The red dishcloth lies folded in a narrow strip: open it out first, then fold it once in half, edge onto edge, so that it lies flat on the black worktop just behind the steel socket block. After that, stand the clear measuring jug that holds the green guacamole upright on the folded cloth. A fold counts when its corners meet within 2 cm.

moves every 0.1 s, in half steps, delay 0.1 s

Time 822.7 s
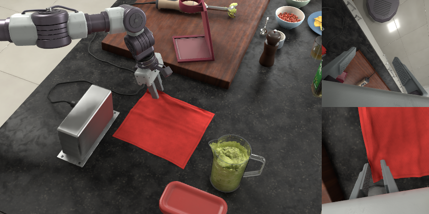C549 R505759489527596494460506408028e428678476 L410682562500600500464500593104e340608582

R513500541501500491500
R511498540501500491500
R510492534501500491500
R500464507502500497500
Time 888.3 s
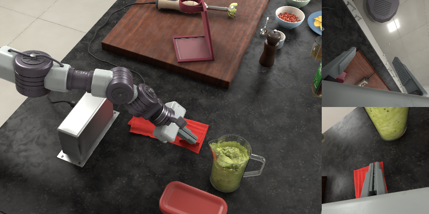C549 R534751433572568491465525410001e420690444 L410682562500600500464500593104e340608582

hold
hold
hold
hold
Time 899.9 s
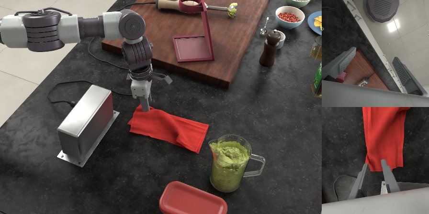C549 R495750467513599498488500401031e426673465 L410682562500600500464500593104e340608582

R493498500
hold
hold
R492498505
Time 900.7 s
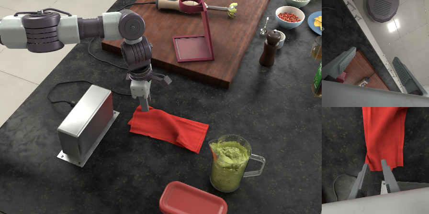C549 R494750467512599498488500401031e425673465 L410682562500600500464500593104e340608582

hold
R493514503
R492530502
R490540501
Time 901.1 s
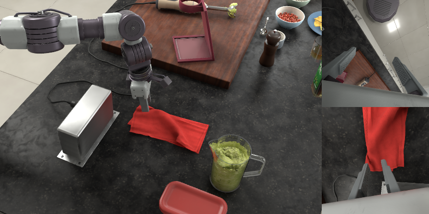C549 R494752467512599498488500401031e426673464 L409682562500600500464500593104e340608582

R493538500
R493528503
R493518503500500500491
R494508501
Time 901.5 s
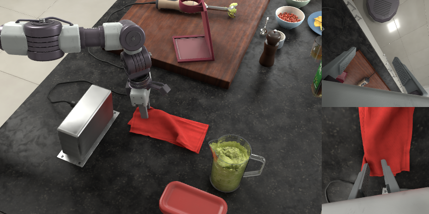C549 R494759467512599498488500401031e426677462 L410682562500600500464500593104e340608582

R496506500500500500483
hold
R494502501500500500492
R494502501500500500493
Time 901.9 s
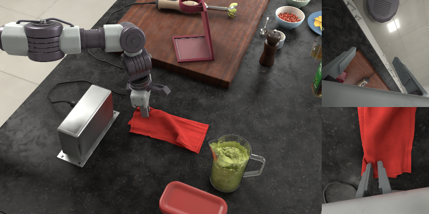C549 R494760467512599498488500401012e426678462 L410682562500600500464500593104e340608582

R494502501500500500495
hold
R496500502
R494498501
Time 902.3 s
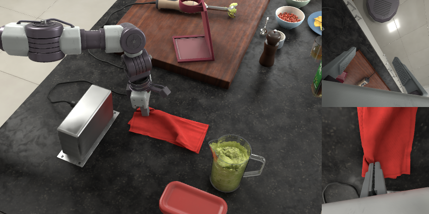C549 R494761467512599499488500401002e426679462 L410682562500600500464500593104e340608582

R494496501
R494488501
R493482503
R493480507500506500500
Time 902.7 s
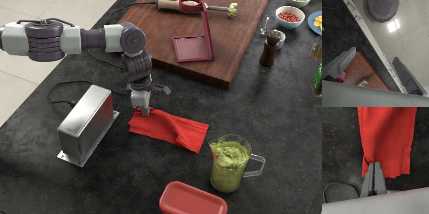C549 R494760467512599499488500401002e426678463 L410682562500600500464500593104e340608582

R493482512500512500500
R495486516500514500500
R493490515500514500500
R494494510
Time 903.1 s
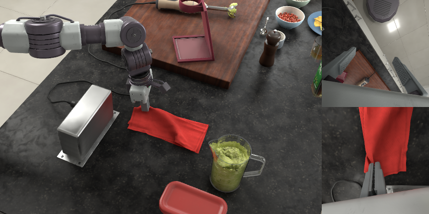C549 R494757469512599498481500402002e426677464 L410682562500600500464500593104e340608582

hold
hold
hold
hold
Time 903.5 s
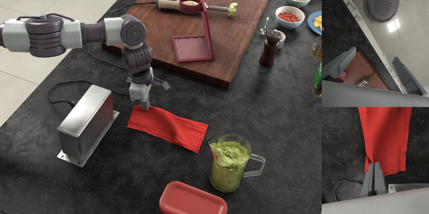C549 R494757470512599498478500402002e426677465 L410682562500600500464500593104e340608582

hold
hold
R494498499
hold
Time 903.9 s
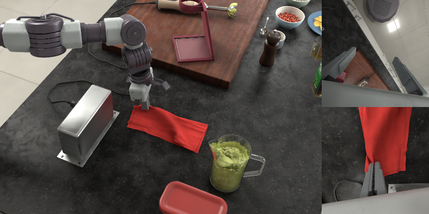C549 R494757470512599498479500402002e426677465 L410682562500600500464500593104e340608582

hold
hold
R493490507498504499500
R493484512498508499500
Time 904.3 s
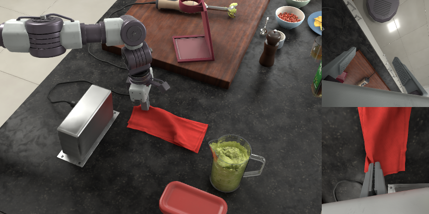C549 R494757470512599497478500402002e426677465 L410682562500600500464500593104e340608582

R492486516500508500500e499488509
R491494518500508500500
R492504516500506500500
R495512516500506500500
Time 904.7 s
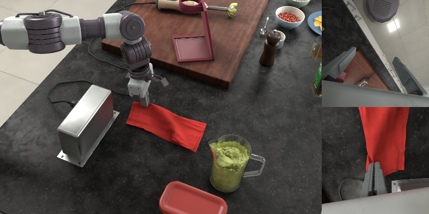C549 R493755473512599496473500404002e426674465 L409682562500600500464500593104e340608582

R495520511
R496520510
R496514507501502498500
hold
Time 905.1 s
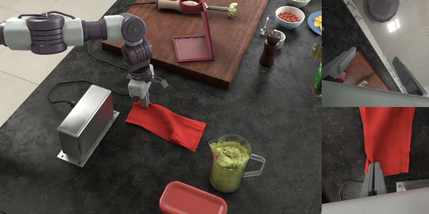C549 R494759475511599496471499404002e427677467 L410682562500600500464500593104e340608582

hold
hold
hold
hold
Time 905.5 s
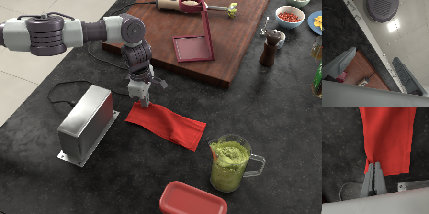C549 R494759475512599496470500405002e426677466 L409682562500600500464500593104e340608582

hold
R496496500
hold
hold
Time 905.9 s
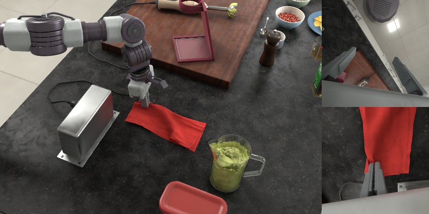C549 R494759475512599497470500405002e426677466 L410682562500600500464500593104e340608582

hold
R489494495501494503500
R481490488500490504500
R476490483501486506500
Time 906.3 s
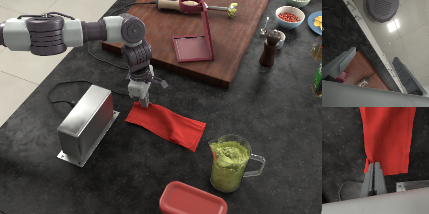C549 R493759474511599497473500404002e426677466 L410682562500600500464500593104e340608582

R472492480502482508500
R470496477503480511500
R473498476501480510500
R477502476501482510500
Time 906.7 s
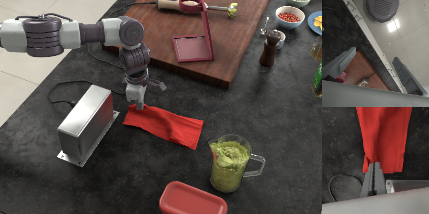C549 R488758470505600499485500401002e426675463 L409682562500600500464500593104e340608582

R481506481500484507500
R487504490
hold
R494498499500500500500
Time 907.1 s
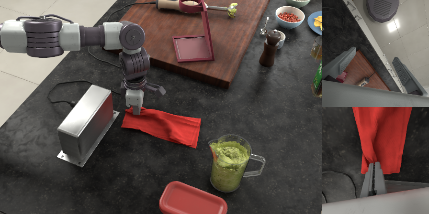C549 R486759467501600500493500400002e426676463 L410682562500600500464500593104e340608582

hold
hold
hold
R492494498500506500509
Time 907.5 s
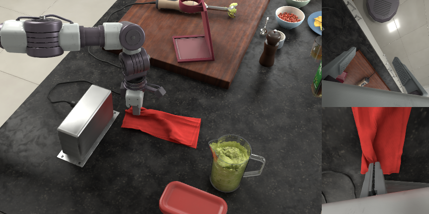C549 R486759466501600500493500400002e426676463 L410682562500600500464500593104e340608582

R489490491501512503520
R488490488501514503500
R490492489500514500523
R491492488498514499500e499498494
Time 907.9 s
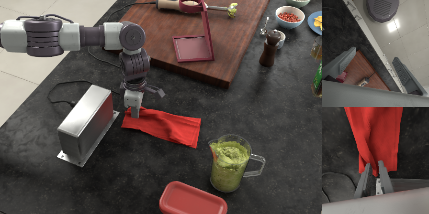C549 R486758465500600500487500401018e426676463 L410682562500600500464500593104e340608582

R491492488500514500500e498492499
R493498493500510500500
R494506499
R494512501
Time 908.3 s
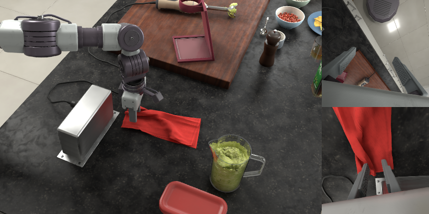C549 R485757463500600500478500402033e425674461 L409682562500600500464500593104e340608582

R494516501
R494514501
R494510501
hold
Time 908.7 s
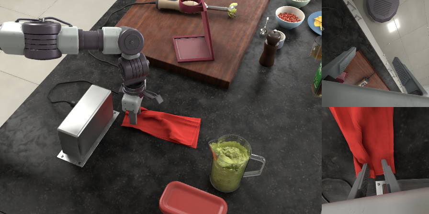C549 R485761463500600500478500402033e425676460 L410682562500600500464500593104e340608582

hold
hold
hold
R496500500
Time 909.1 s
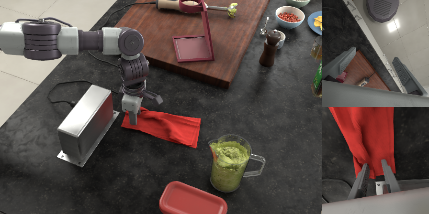C549 R485761463500600500478500402033e425676460 L409682562500600500464500593104e340608582

R494502501500500500507
R495500504
R498500508500500500515
R498500511
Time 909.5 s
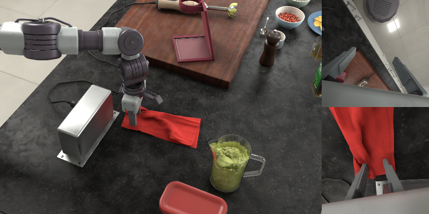C549 R485761463500600500478500402041e425676460 L409682562500600500464500593104e340608582

R498500511500500500514
R498500511
R497500512500500500515
R497500512
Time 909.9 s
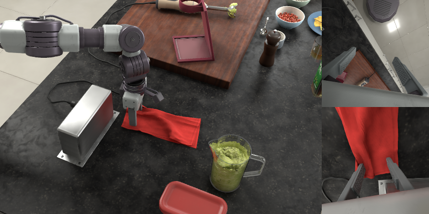C549 R486760465500600500478500403059e426676462 L409682562500600500464500593104e340608581

R497500512500500500512
R498500511
R496500510
R496502507
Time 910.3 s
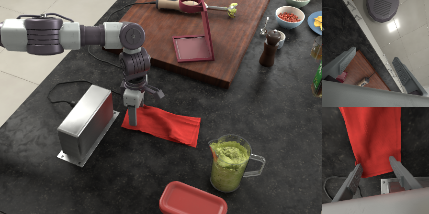C549 R486759467500600500478500403073e426676464 L409682562500600500464500593104e340609581

hold
hold
R495494504
R496482502500500500497
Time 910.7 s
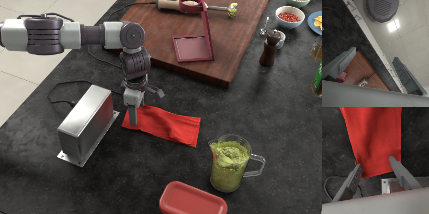C549 R486759467500600500478500403073e426676465 L409682562500600500464500593104e340608581

R503460499499500497500
R510442495498500492490
R527446486496502483488
R545462476494504475479
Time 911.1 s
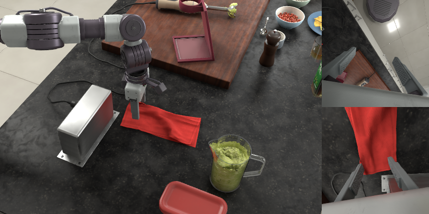C549 R489751467504600499478500403062e426672465 L410682562500600500464500593104e340608582

R556476471493504470500
R556480474495504471500
R535486482495504481500
R513490494
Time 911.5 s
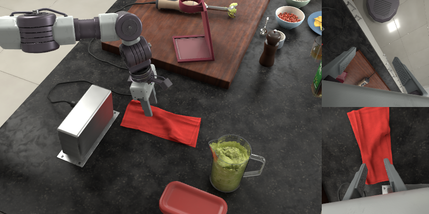C549 R500747461522597495475500403045e424669460 L410682561500600500464500593104e340608581

hold
hold
hold
hold
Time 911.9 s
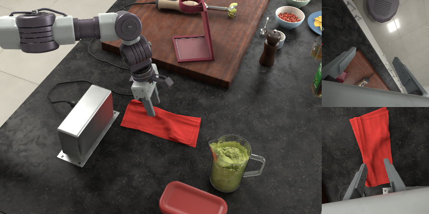C549 R501746461523597494474500403045e424669459 L409682562500600500464500593104e340608582

hold
R493500500
R493500500
hold
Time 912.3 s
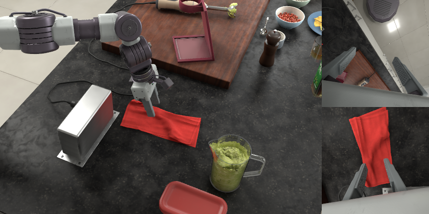C549 R501746460523597494474500403045e423669459 L410682562500600500464500593104e340608582

hold
R509518494499498494496
R521540489498496492500
R519558488498496492500
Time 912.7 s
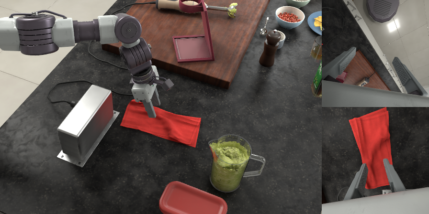C549 R502749460526596493475500403041e423670458 L409682562500600500464500593104e340608582

R510556495499498494500
R501542498
R496522500
R494508501
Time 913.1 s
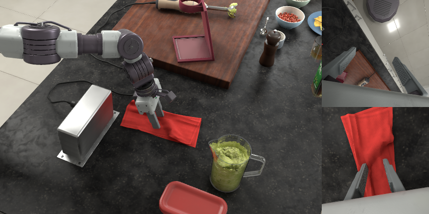C549 R505759458528596493476500403041e424677458 L410682562500600500464500593104e340608582

R494504501500500500506
R497502505
R498500508500500500515
R495500511
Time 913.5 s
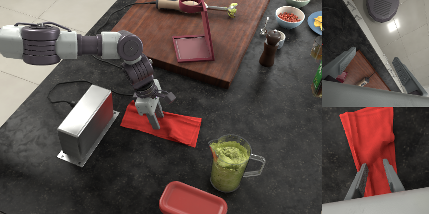C549 R505760458528596493476500403040e425678458 L409682562500600500464500593104e340608582

R495498511500500500523
R497496512
R497496512500500500528
R497498512
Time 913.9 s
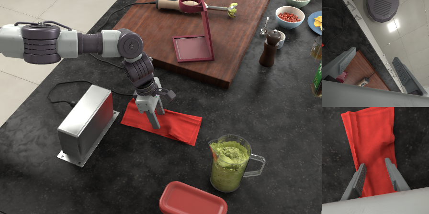C549 R505759461528596494476500403054e425678458 L409682562500600500464500593104e340608582

R495498511498500499519
R496500510
R496502507
hold
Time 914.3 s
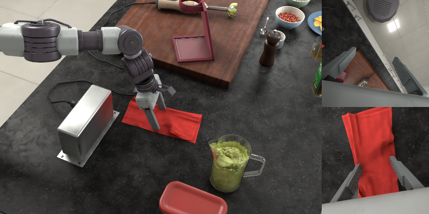C549 R505758462529595493476500403076e425677459 L409682562500600500464500593104e340608582

hold
hold
hold
R498502499
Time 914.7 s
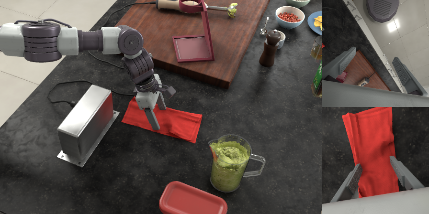C549 R505758463529595493476500403076e425677460 L409682562500600500464500593104e340608581

R500502493
R504502486
R505502480
R507502476
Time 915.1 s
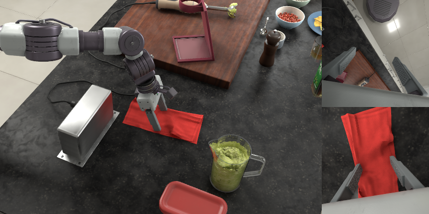C549 R506758461529595493476500403076e425678461 L409682562500600500464500593104e340608582

R509502475
R507502476
R506502478500500500500
R504502482
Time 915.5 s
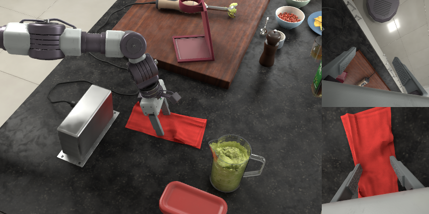C549 R509758457529596493476500403076e427680465 L409682562500600500464500593104e340608581

R503500488
R500494493
R497480498500500500503
R496450500499500497500
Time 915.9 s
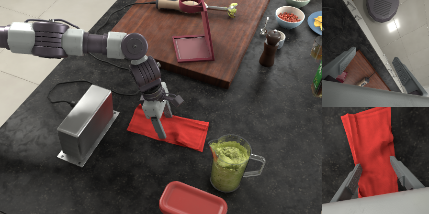C549 R510758454528596493476500403077e428683469 L410682562500600500464500593104e340608581

R497422498499502494513
R500410488497504486500
R505410477493506477520
R509408470492506471500
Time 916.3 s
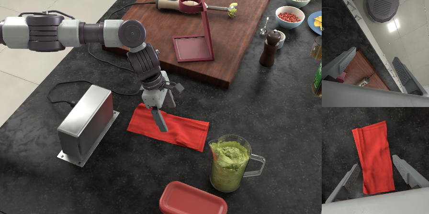C549 R512743452534594491475500403094e426675466 L409682562500600500464500593104e340608582

R511412471492506471500
R507442485496504483500
R501476498498502492500
R500496504
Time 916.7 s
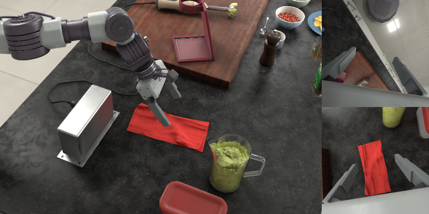C549 R514729447548587486471500404104e420665451 L409682561500600500464500593104e340608582

R496500502500500500500
R496498500
hold
hold
